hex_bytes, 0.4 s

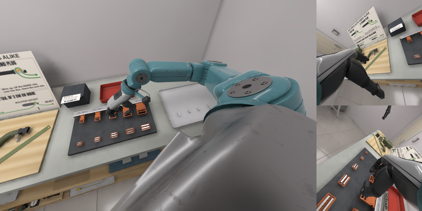R -160 422 281, -1 100 0, -96 -1 -28, 18, tips 17 24 106, 17 70 108, 7 44 74. L -451 301 19, 0 100 0, 75 0 -66, 96, tips 15 12 123, 21 -106 124, 4 -106 125. Base. Head -49 52. Camera 527, 0 78 62, 100 0 0

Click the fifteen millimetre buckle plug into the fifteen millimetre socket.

7F77AC7E3800800800C9C7FE7D78007F8821803800800800800800800800800800000800800800800800800800800800800800800800800
